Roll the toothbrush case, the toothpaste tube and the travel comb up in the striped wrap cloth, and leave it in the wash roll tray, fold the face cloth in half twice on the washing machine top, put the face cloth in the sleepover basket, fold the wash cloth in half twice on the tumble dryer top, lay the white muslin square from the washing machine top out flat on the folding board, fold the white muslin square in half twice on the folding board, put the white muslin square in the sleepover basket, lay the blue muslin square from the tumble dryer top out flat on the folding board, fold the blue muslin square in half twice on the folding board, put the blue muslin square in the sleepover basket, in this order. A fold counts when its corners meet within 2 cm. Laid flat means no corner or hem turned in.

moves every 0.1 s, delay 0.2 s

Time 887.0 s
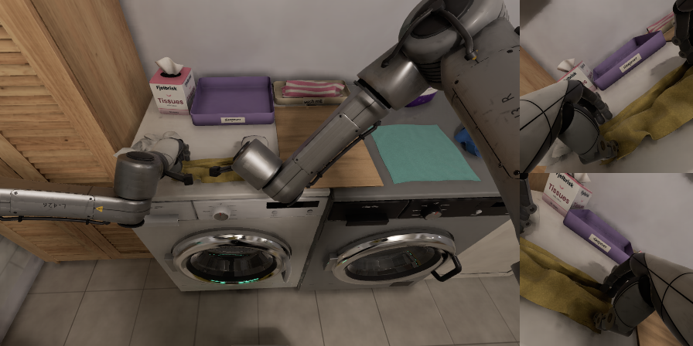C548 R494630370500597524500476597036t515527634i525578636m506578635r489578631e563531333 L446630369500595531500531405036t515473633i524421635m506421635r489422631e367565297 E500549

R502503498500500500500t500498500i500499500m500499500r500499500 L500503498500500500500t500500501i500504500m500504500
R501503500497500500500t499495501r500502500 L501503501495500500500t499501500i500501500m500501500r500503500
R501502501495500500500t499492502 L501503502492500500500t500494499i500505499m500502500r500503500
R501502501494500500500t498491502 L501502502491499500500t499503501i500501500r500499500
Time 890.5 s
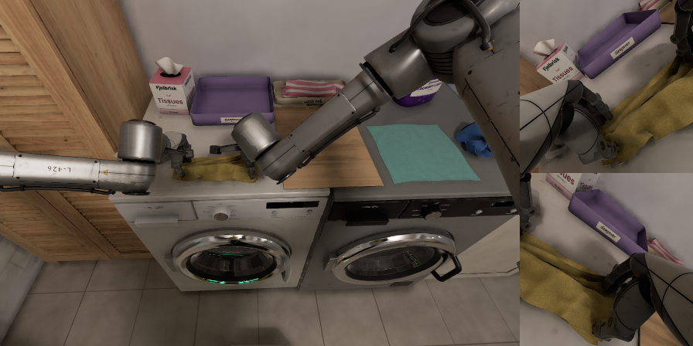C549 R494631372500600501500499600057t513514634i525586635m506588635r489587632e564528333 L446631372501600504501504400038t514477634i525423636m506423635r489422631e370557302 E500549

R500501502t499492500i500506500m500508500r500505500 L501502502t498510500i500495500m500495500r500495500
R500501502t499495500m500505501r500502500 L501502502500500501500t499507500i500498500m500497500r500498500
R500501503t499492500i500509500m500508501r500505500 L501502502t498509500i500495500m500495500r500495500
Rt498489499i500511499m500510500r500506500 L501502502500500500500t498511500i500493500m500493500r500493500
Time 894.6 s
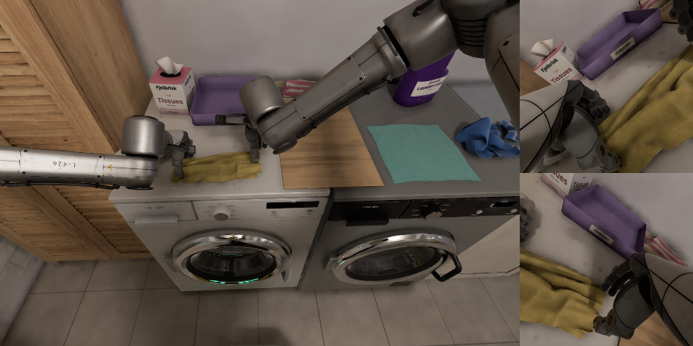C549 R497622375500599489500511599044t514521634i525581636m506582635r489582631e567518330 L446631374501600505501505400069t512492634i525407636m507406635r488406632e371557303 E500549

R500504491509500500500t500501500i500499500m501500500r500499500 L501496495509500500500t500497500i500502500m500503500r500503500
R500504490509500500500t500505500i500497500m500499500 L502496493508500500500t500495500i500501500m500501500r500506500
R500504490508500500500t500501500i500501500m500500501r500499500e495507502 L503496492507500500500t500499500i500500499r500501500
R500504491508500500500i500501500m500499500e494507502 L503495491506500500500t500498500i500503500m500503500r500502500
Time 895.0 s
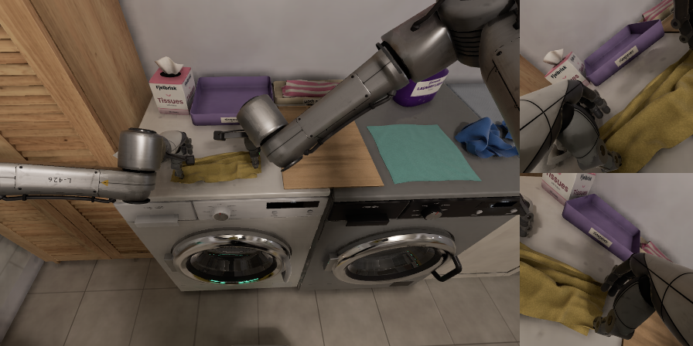C549 R497624373500600502500498600043t514521634i525580635m507581635r489581631e568521330 L446629373501599517500517401066t512490634i525408636m506408635r488408632e369560300 E500549

R499504492509500500500t500499500i500501500m500499500r500499500e495512503 L503495491506500500500t501496500i500505500m500505500r500504500
R499504493509500500500i500499500 L503495491506500500500i500506500m500505500
R500505493509500500500r500499500 L503496492505500500500t501496500i500505500m500505500r500505500
R500504493509500500500t500505500i500497500m500498500 L503499492504500500500t501496500i500505500m500505500r500504500
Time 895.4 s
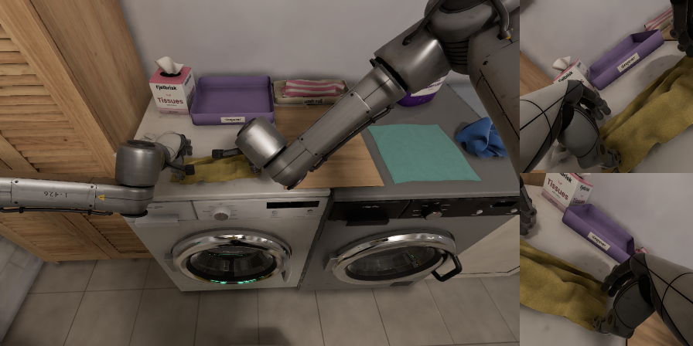C549 R496625370500599514500486599041t514522634i525580635m507580635r489580631e567524331 L447627370501597526500526403058t513486634i525412635m506412635r489412632e368563298 E500549

R499505494508500500500t500501500i500499500m500499500 L503501492t501496500i500505500m500505500r500505500
R500507497506500500500t500499500 L504502492t501496500i500505500m500505500r500505500
R501506499i500501500 L503503494t501497500i500504500m500504500
R501503499501500501500 Lt499500500i500501500m500501500
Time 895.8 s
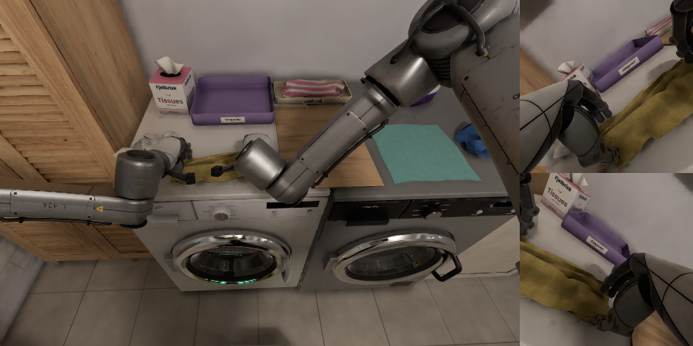C549 R495627368500596526500474596037t514525634i525578635m507578635r489579631e565529333 L448627367501595530500530405047t513481634i525418635m506418635r489418632e367566296 E500549

L501500498t500494499i500503499m500502499
Lt500500501i500501500m500501500
Lt500500501m500500501
R501500499 Lt500495499i500503500m500502500
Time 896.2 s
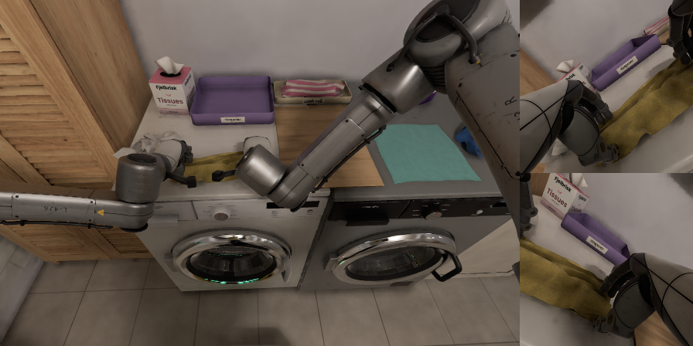C549 R495629368500596528500472596040t514523634i525578635m507578635r489579631e565532333 L448628366501595530500530405040t514477634i525422635m506421635r489420632e367567296 E500549

R501501499 Lt500499500i500499500m500501500
R501503500 Li500499500
R501503500 Lm500499500
R501503500
hold
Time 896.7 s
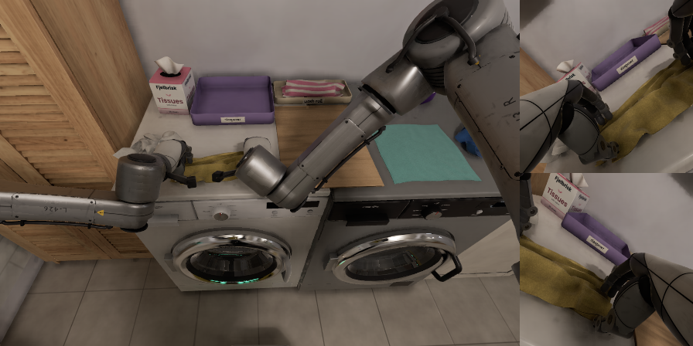C549 R495629369500596528500472596040t514523634i525579635m507578635r489579631e565533333 L448628366501595530500530405039t514477634i525422635m506422635r489420632e367567296 E500549

R501502500 L501499500
hold
hold
R501501499t500500501
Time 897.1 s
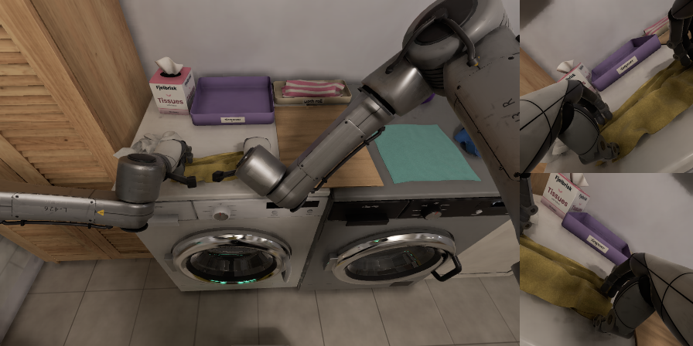C549 R495630369500596528500472596039t514523634i525579635m507578635r489579631e565533333 L448628366501595530500530405040t514477634i525422635m506421635r489420632e367567297 E500549

hold
Rt500499501
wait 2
L501500499
Rt500498500 L501501499
L499501499e500497501
L497500500
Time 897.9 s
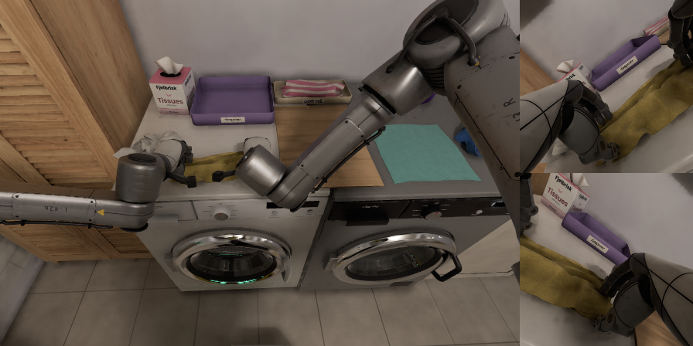C549 R495629369500596528500472596039t514523634i525579635m507578635r489579631e565533333 L448628366501595530500530405040t514477634i525422635m506421635r489420632e367567296 E500549

L496499500
L496499500
L496499500
L495499500
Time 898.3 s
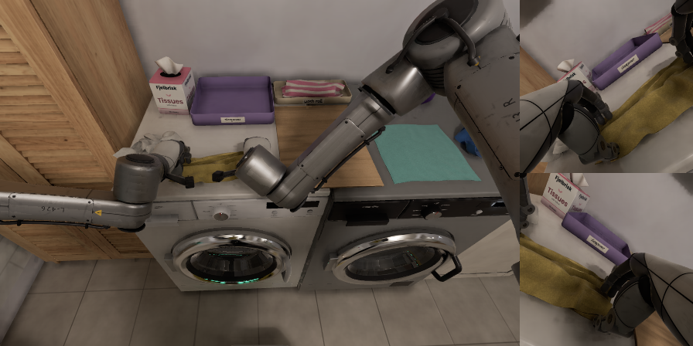C549 R495629369500596528500472596039t514523634i525579635m507578635r489579631e565533333 L447629366501595530500530405040t514477634i525422635m506421635r489420632e367566296 E500549

L495499500
Rt500498500 L495499501
L496499501
L496499500
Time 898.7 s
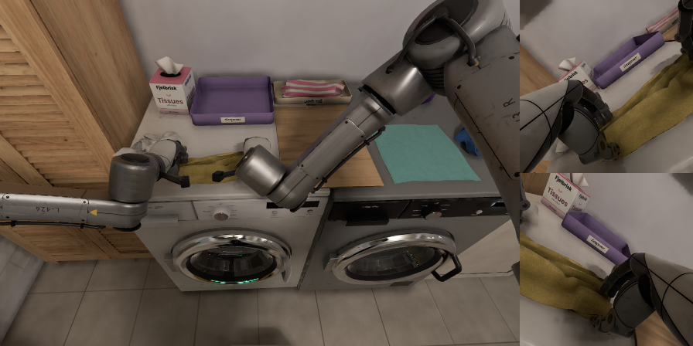C549 R495629369500596528500472596039t514523634i525579635m507578635r489579631e565533333 L445629366501595530500530405040t514477634i525422635m506421635r489420632e365565294 E500549

L496499500
L496499500
R501502499
Rt500498501
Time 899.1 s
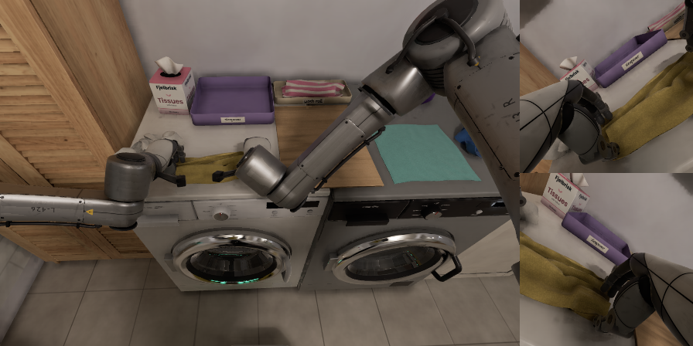C549 R495629369500596528500472596039t514523634i525579635m507578635r489579631e565533333 L442629367501595530500530405040t514477634i525422635m506421635r489420632e364564293 E500549

hold
Rt499497501
R501502500
hold
R501501499 L500498499
R501499499 L500495499
R501495499 L501492500t500499500r500501500
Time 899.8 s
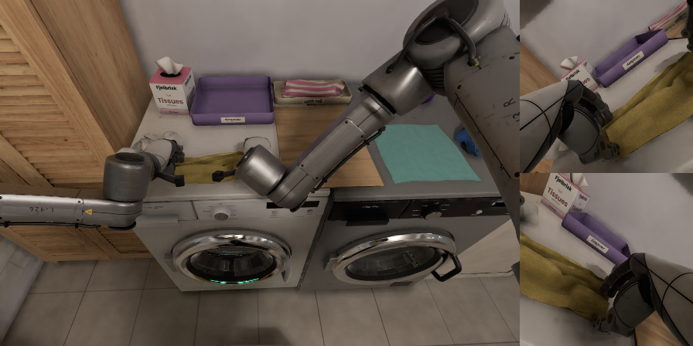C549 R495629369500596527500473596039t514523634i525579635m507578635r489579631e565533333 L442629367501595530500530405040t514477634i525422635m506421635r489420632e364564293 E500549

R500493500499500500500t500497500 L502492501498500500500
R500492502498500500500t500501499i500499500r500499500 L502493502495500501500i500501500m500501500
R501494506495500499500t500503499 L502495503492500501500
R500495508492500499500m500499500r500499500 L502495505491500500500t500499500r500501500
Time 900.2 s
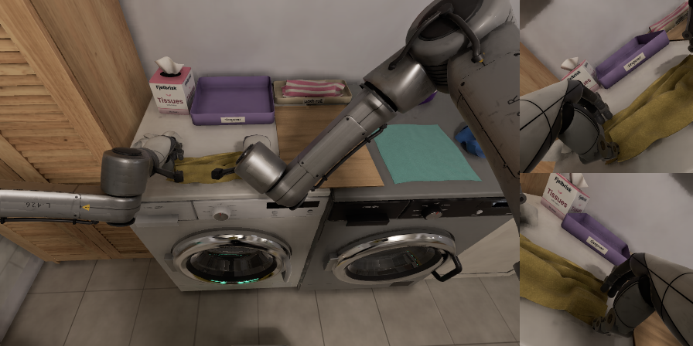C549 R495628369500596526500474596042t514520635i525578635m507578635r489579631e566532333 L442626367501596528500528404039t514477635i525422635m506421635r489421632e364562293 E500549

R500496509490501500500t500504500i500499500e500488498 L502496505490500500500m500501500
R500495508490500500500t500501500r500499500 L501495505490500500500i500501500m500501500r500501500e507484511
R500495509491500500500t500502500i500499500m500499500 L501495505490500500500e507483511
R499495508492500500500t500500501 L502495505491500501500e508486511
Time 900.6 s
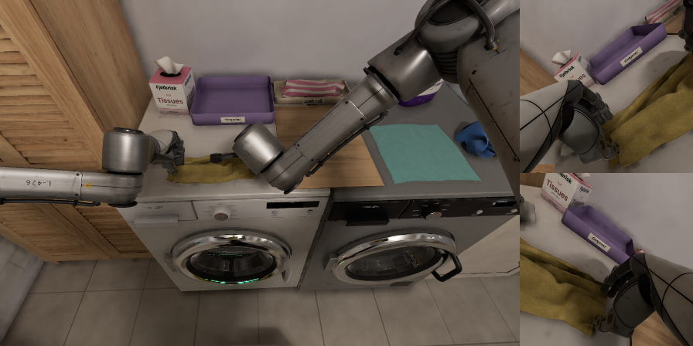C549 R495626372501599515500485599037t514524634i525577635m507578635r489578631e566528332 L442625369500599514500514401037t514476635i525423635m506423635r489422632e365557296 E500549

R500496505495500500500t500500501 Le505492507
Rt500499500 L501498500498500500500
R501500498t500500499
hold
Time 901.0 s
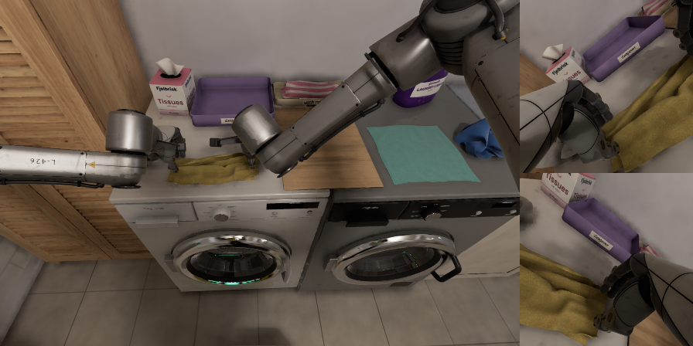C549 R495626375501600505500495600036t514525635i525577635m507577635r489577631e565524331 L443625370500600504500504400036t514476635i525424635m506423635r489422632e368551299 E500549

Lt500501499i500498500m500498500r500499500
R502502497501500501500 L503501498502500500500r500498500
R504503496502500501500 L504503496503500500500t500501500
R505504495503500501500 L505505494503500500500t499503500i500497500m500497500r500497500
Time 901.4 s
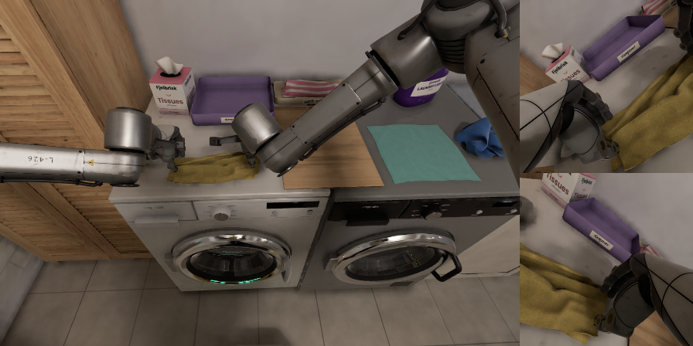C549 R494625375501600505500495600036t514525634i525576635m507577635r489577631e566524331 L443624370500600504500504400038t514476634i525423635m506422635r489422632e368551299 E500549

R504503495503500501500 L505505493503500501500m500498500
R503505496 L504505494t500503500i500497500m500498500r500498500
R502506498 L503506496501501500500m500499500
R501506498 L502507497
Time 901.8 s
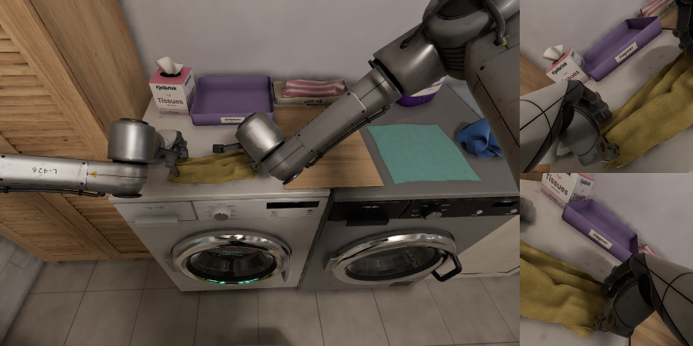C549 R496627373500600509500491600036t514525634i525576635m507577635r489577631e568526332 L444627368500600508500508400044t514479634i525419635m506419635r489419632e367554299 E500549

R500505498 L501507497501500500500
R500503499
hold
L501499499
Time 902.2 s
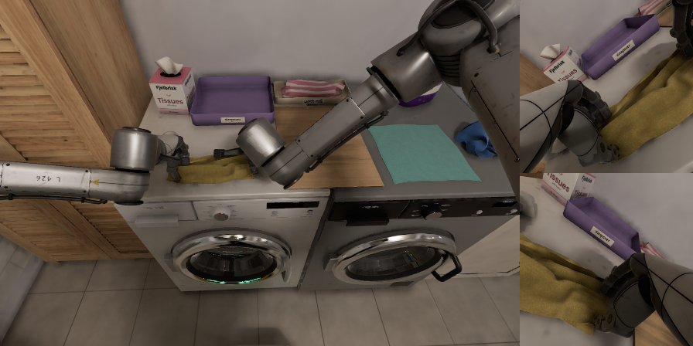C549 R496630373500600509500491600036t514525634i525576635m507577635r489577631e568529332 L444630368500600509500509400046t514480634i525418635m506418635r489418632e368557299 E500549

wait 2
R501500499 L501500499
R501502499 L501501499
R501502499 L501502500
R501502499 L501502500
R501502499 L501502499
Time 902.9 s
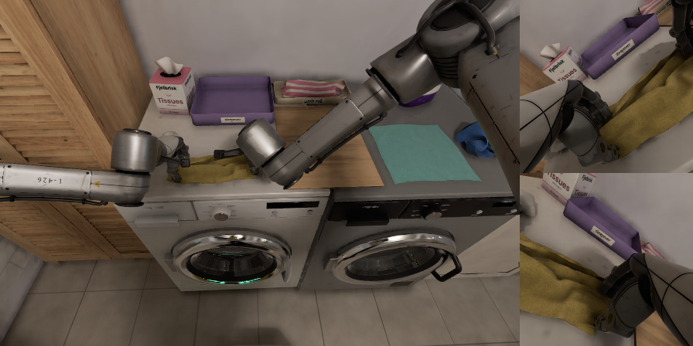C549 R496631373500600509500491600036t514525634i525576635m507577635r489577631e568529332 L445630368500600509500509400046t514480634i525418635m506418635r489418632e368558299 E500549

hold
R501501499t500500501
hold
Rt500499501
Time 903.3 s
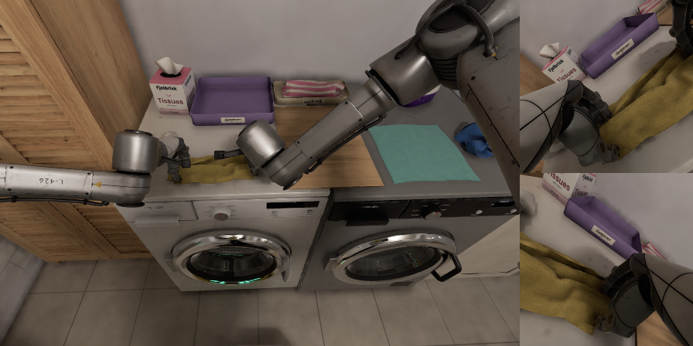C549 R496631373500600509500491600035t514525634i525576635m507577635r489577631e567530333 L445631368500600509500509400045t514480634i525418635m506418635r489418632e368558299 E500549

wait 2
Rt500501500i500499500m500499500r500499500 L500501499r500502500
R501501498 L500501498t500494500i500503500m500502500r500505500
R501501498501500500500t500502500i500498500m500497500r500497500 L500501497t501487498i499507499m500504499
R501501498t500505499m500499500r500494500 L500501497501500500500t501480496i499511498m500506498
R502501497t501512497i500494499m500497499 L500500497t501482496i499510498m500507499r500503500
R502501497501500500500t502519495i499491498m500495498r500496500 L501500496501500500500t500488497i500508499m500506499r500504500
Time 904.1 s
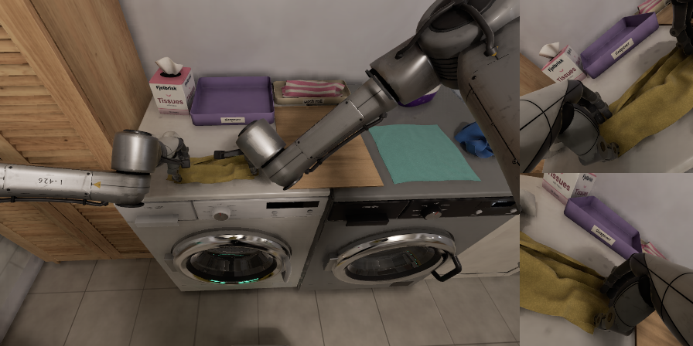C549 R496631373500600509500491600033t515527634i525575635m506575635r489576631e568530333 L444631367500600509500509400037t515474634i525421635m506420635r489422632e367558299 E500549

R502500497t501517495i499491497m500495498 L501500496t499493499i500506500m500505500r500506500
R501499497501500500500t500511497i499493498m500496499r500498500 L501500496501500500500t499497500i500504500m500504500r500505500
R501499497t499505499m500497500r500497500 L500500496t499497500i500503500m500504500r500505500
R501501497501500500500t499502500i500497500 L500501497501500500500t499500501r500505500
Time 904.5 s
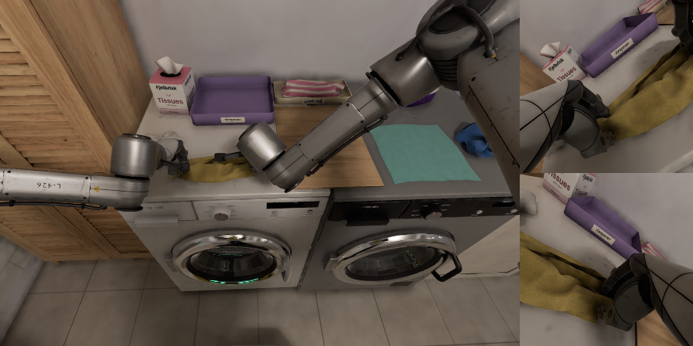C549 R496631372500600510500490600008t518544630i524566633m506570634r489570631e568530332 L444632366500599510500510401010t518457630i524433633m506428634r489427632e367559298 E500549

R501501497502500500500t499504499i500496500m500497500r500497500 L500501497502500500500t499500500i500502500m500503500
R501501498t499503499 L501502497t498502501i500501500r500503500
R501501498t499504499i500496499m500497500r500497500 L501502496501500501500t499499500i500502500m500503500r500502500
R501501498501500500500t499503499i500497499 L500501496501500501500t499499500r500502500
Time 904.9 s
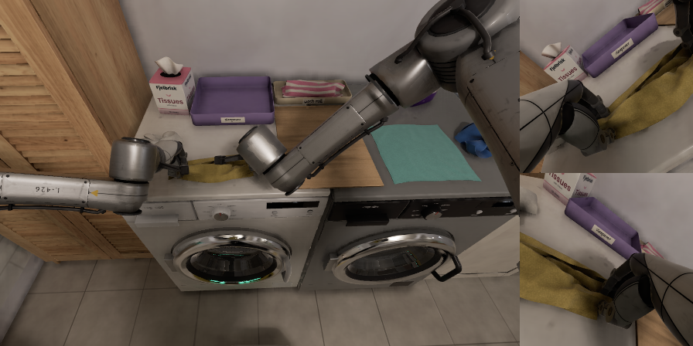C549 R496632371500599511500489599003t518547630i524564633m506567633r489567631e568531333 L444632365500599512500512401005t518455630i524436633m506432634r489433632e366560297 E500549

R501501497t499504499i500496499m500498500r500498500 L500502496501500500500t499494498i500505499m500504499
R501502497501500500500t499503499r500498500 L500502496501500500500t499493498i500505498m500504499r500502500
Rt499503499 L500502496501500500500t499494499
R501501498t499501500 Lt499496499i499504499m500503500
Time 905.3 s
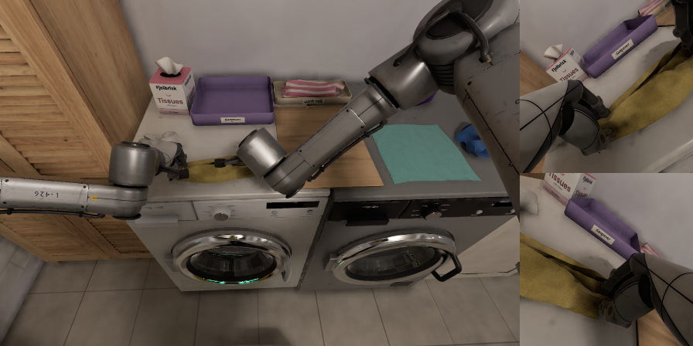C549 R496632371500599513500487599000t518547630i524563634m506564634r489564631e568532333 L444632365500599514499514401002t518454630i524437634m506434634r489436632e366561296 E500549

R501501498500500500500t499500501i500497500 Lt499498499r500502500
Rt499499501i500498500m500500501r500499500 Lt499500500i499504500
Rt499498501 Lt499501501i500502500m500502500
Rt499497501i500499500r500498500 Lt499502501i500501500
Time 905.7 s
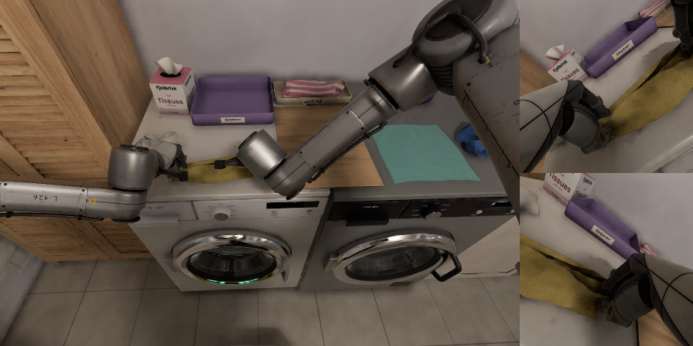C549 R496632370500599514500486599000t518547631i525563634m506563633r489563631e568532333 L444632364500599515499515401000t518453631i524437634m507435634r489437632e366562296 E500549

Rt499501500i499496499m500499500 Lt499497500i500504499m500503500r500501500
Rt500508497i499493498m500497499 L501501499t500492497i499507498m500505499
R501501499500500500500t500509497i499492498 Lt500491497i499508498r500501500
Rt500510497m500497499 L500501499t500490496i499509497m500505498r500502500
Rt500510496i499491497m500497499r500499500 Lt500490496
Rt500510496m500497499 Lt500490496m499505499
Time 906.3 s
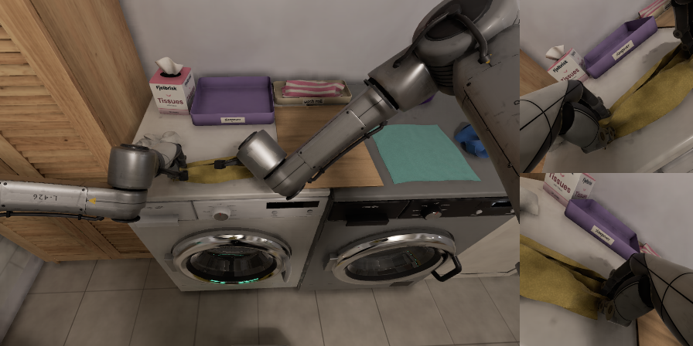C549 R496632370500599514500486599000t518547631i525563634m506562634r489560631e568532333 L444632364500599515499515401000t518453631i524438635m507437634r489439632e366561296 E500549

Rt500510496i498490497r500498500 L501501499t500490496
Rt500510496r500499500 Lt500489496r500501500
Rt500511496m500497499 Lt500489496i499509497
Rt500511495 Lt500489496
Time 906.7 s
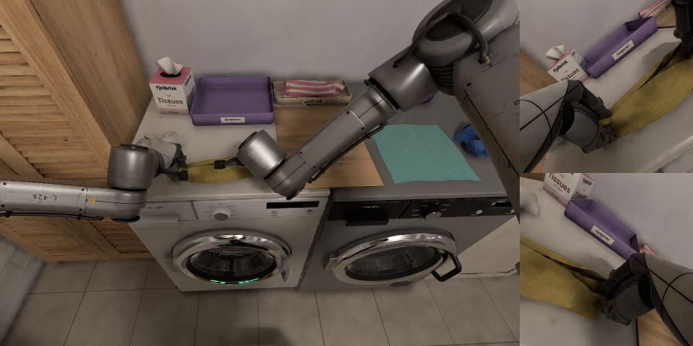C549 R496632370500599514500486599000t518548631i525563635m507561634r489559631e568532333 L444632364500599515499515401000t518453631i524438635m506439634r489441632e365561296 E500549

Rt500511495r500499500 Lt500489496
R502499499t500511495i499490496 L500499500t500489495i498510496m500505498r500501500
R502495500498500500500t500511496 L501495501498500500500t500489495
R501492501497500500500t500511496 L501491502497500500500t500489495
R501489501497500499500t500512496 L501488503496499500500t500489496
R501488501498500499500t500512496 L500489503496499500500t500489496
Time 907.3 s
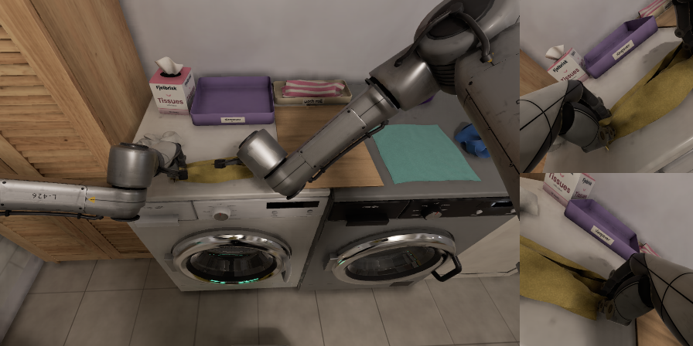C549 R496631370500599513500487599000t518547631i525562635m507560634r489558631e568532333 L444631364500599514499514401000t518453632i524438635m506440634r489443632e366561296 E500549

R501489502498500500500t500512495i498489496m500496499 L501489504497500500500t500489496
R501490504497500500500t500511495 L501490504497500500500t500489496
R501490504496500500500t500512495r500499500 L501489505497500500500t500489496
R500490503496500500500t501512495e498489498 L501490505496500500500t500488495
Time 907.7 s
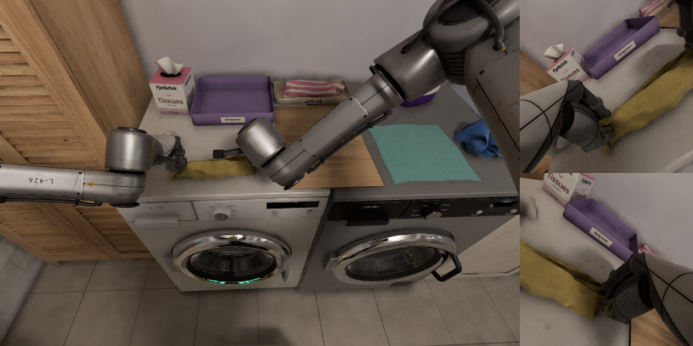C549 R496627371500600509500491600000t518548632i525563635m507561634r489558631e569527332 L444627366500600509500509400000t518453632i524438635m506440634r489443632e366556297 E500549

R501490503497500500500t501512495e498489498 L501489505496500500500t500488495i499511496
R501489504497500500500t501512495m499496498 L501489505497500500500t500489495
R501489504497500500500t501512495 L500489506497500500500t500489495
R501491503497500500500t501512495 L501492504t500489495
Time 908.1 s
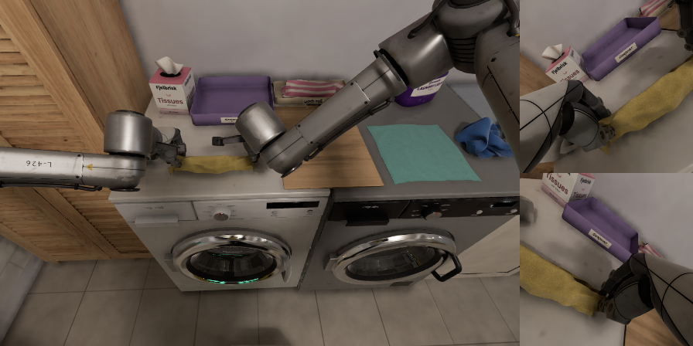C549 R496623373501600504500496600000t518548632i525563635m507560635r489557631e569523331 L444623368500600503500503400000t518452632i524438635m506440634r489443632e367552299 E500549

Rt501512495 L501495502499500500500t500488495
Rt501512495 Lt500488496
Rt501512495 Lt500488496
Rt501512495 L501499498t500488495
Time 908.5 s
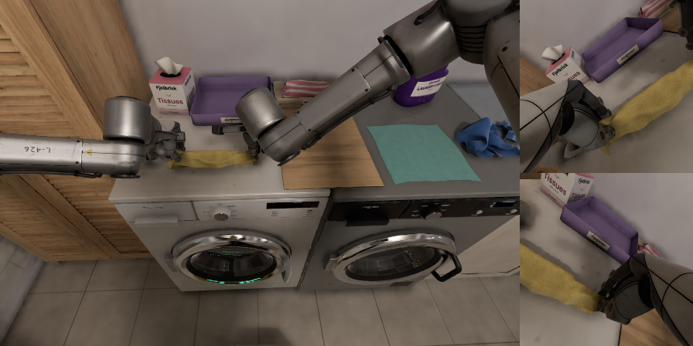C549 R496620374501600500500500600000t518548632i525563635m506560634r489557631e569520330 L444620370500600500500500400000t518453632i525438635m506440634r489443632e368549300 E500549

Rt501512495 Lt501488495m500504499r500501500
R501497500499500501500t501512495 L502497501499500500500t501488495
R502492504497500501500t501512495 L503492506496500500500t500488495
R504487507495500500500t501512495 L503487509495500501500t501488495i498512496
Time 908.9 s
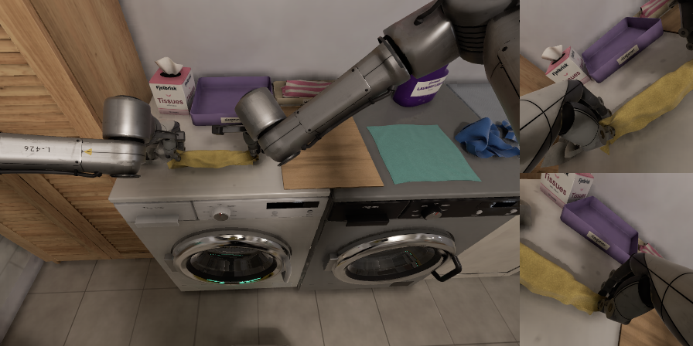C549 R496620374501600499500501600000t518548632i525563635m506560634r489557631e569520330 L444620370500600500500500400000t518452632i525438635m506440635r489443632e368549300 E500549

R504486507494500500500t501512495 L503485511494500501500t501488495
R503485507494500500500t501512495 L502486510494500500500t501488495e510485510
R502485507494500500500t501512495 L502486510494500500500t501487495m500505498r500501500
R503486507494500500500t501512495e496490497 L502487510494500500500t501487495
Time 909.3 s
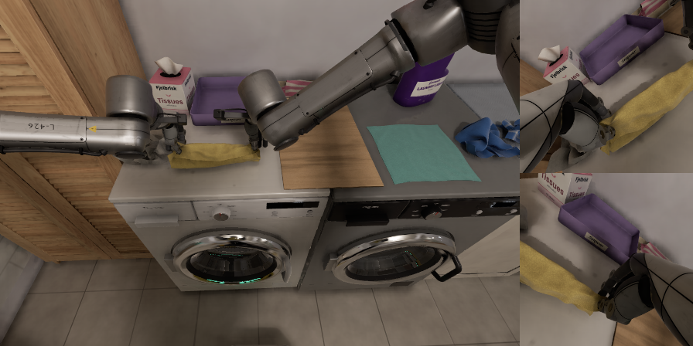C549 R497616377500600492500508600000t518548632i525563635m506560634r489557631e569516329 L444616374500600492500492400000t518452632i525438635m506441635r489444632e370545303 E500549

R504488507493500500500t501512495e495491497 L503488511493500501500t501487495
R505491508492500500500t501512495e495496499 L504490511492500501500t501487495i498512496
R505492508492500500500t501512495e494498500 L504491511492500500500t501487495
R505493508492500500500t501512495 L504492510491500500500t501487495
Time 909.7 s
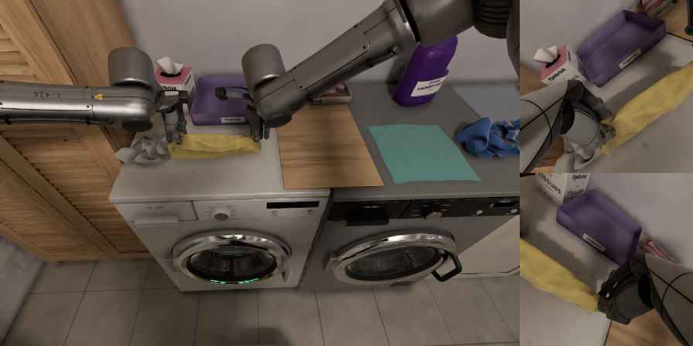C549 R498610380500598482500518598000t518548632i525563635m506560634r489557631e569511327 L445611378500598482500482402000t518452632i525438635m506441635r489445632e375539307 E500549

R504492507492500500500t501512495 L504492510491500500500t501486494i498513495m500505498r500501500
R505493507491500500500t501512495 L505493511491500500500t501486494
R505493507491500500500t501512495 L505492511491500501500t501486494
R504494506493500500500t501512495 L505493508493500501500t501486494
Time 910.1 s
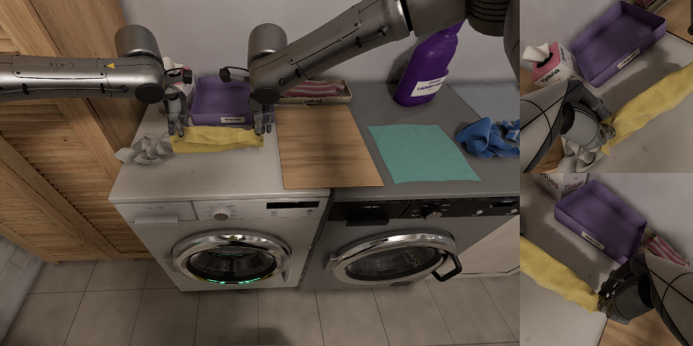C549 R500608383500595470500530595000t518548632i525563635m506560634r489557631e567511327 L446608382500595469500469405000t518453633i525438636m506441635r489445632e381536312 E500549

Rt501512495e493504502 L503495503497500500500t501486494
Rt501512495 Lt501486494
Rt501512495 Lt501486494
R501498498500500500500t501512495 L501499499t501486494
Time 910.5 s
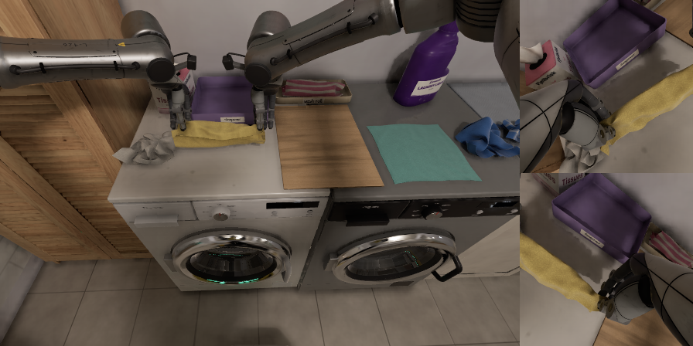C549 R501606385500592462500538592000t518548632i525563635m506560634r489557631e566512328 L448606385500592461500461408000t518453633i525438636m506441635r489446632e386535315 E500549

Rt501512495 Lt501486494
Rt501512495 Lt501486494
Rt501512495 Lt501486494
Rt501512495 Lt501486494
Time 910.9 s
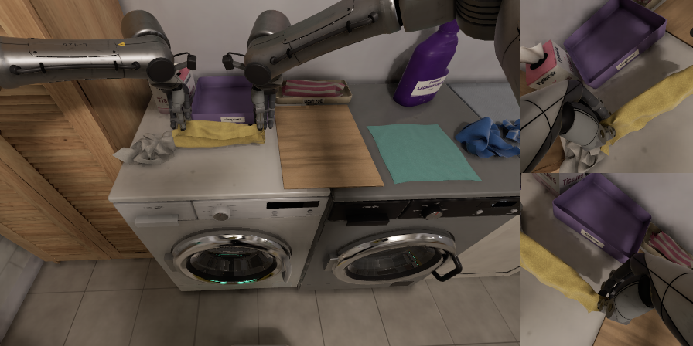C549 R501606385500592462500538592000t518548632i525563635m506560634r489557631e566512328 L448606385500592461500461408000t518453633i525438636m506441635r489446632e386535316 E500549

Rt501512495 Lt501486494
Rt501512495 Lt501486494
Rt501512495 Lt501486494
Rt501512495 Lt501486494
R501500500501500500500t501512495 L501499500501500500500t501486494
R501501504504500500500t501512495 L501500504504500500500t501486494e503499502
R501501507506500500500t501512495 L500501507506500500500t501486494e502502502
R501501508507500500500t501512495 L501502508507500500500t501486494e500506501
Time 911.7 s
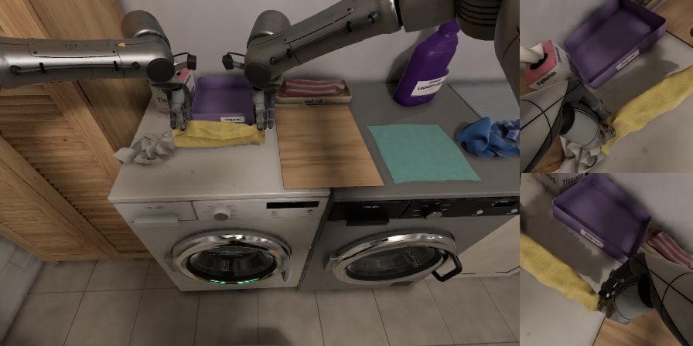C549 R501606385500593462500538593000t518548632i525563635m506560634r489557631e565512328 L448606385500592461500461408000t518453633i525438636m506441635r489446632e386535316 E500549

R500502509507500500500t501512495 L501502508507500500500t501486494e500507501
R500502508507500500500t501512495 L501502508507500500500t501486494e501505501
R501502508507500500500t501512495 L501502508508500500500t501486494
R502503507508500500500t501512495 L501502507508500500500t501486494
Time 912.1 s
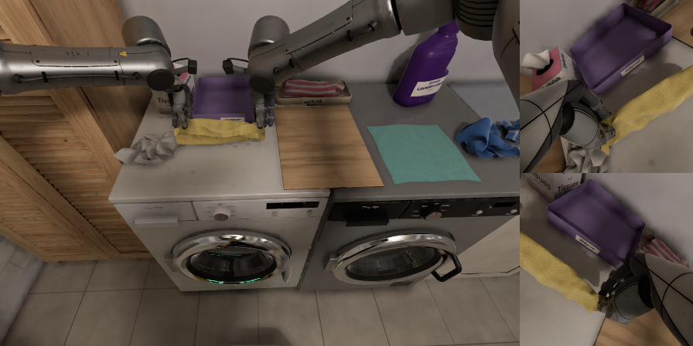C549 R501608389500596471500529596000t518548632i525563635m506560634r489557631e565512328 L448608389500595470500470405000t518453633i525438636m506441635r489446632e386536316 E500549

R501504505508500500500t501512495 L501504504508500500500t501486494
R501507501509500500500t501512495 L500507501509500500500t501486494
R501510498509500500500t501512495 L500509498510500500500t501486494
R501511496510500500500t501512495 L500510496510500500500t501486494
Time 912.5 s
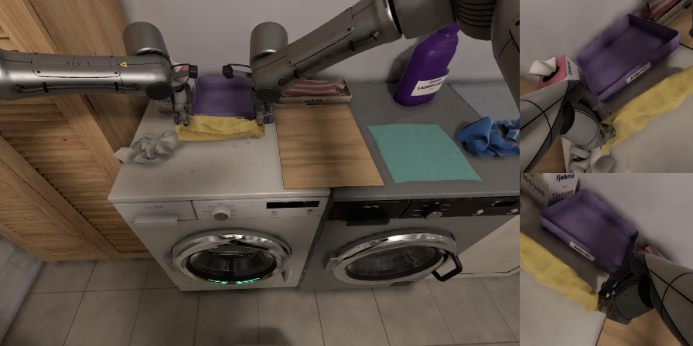C549 R501608393501598481500519598000t518548632i525563635m506560634r489557631e564512328 L448609393500598481500481402000t518453633i525438636m506441635r489446632e384538315 E500549

R501510496509500500500t501512495 L501510495509500500500t501486494
R502509493508500501500t501512495e504508503 L502508493508500500500t501486494
R502508491507500501500t501512495 L501508491507500500500t501486494
R501507490507500500500t501512495 L501508489507500500500t501486494
